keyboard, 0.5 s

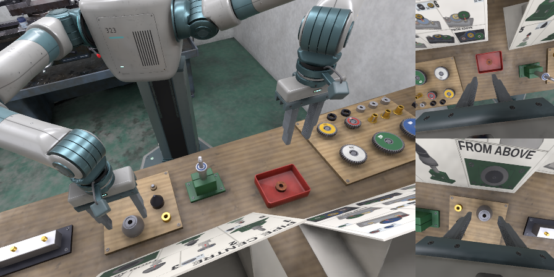R -258 570 273, 0 100 0, -95 0 -31, 78. L 184 448 413, 0 100 0, -96 0 -29, 43. Base. Camera 644, -6 73 68, 100 8 0

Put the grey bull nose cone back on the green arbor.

R> a1 f41 w2
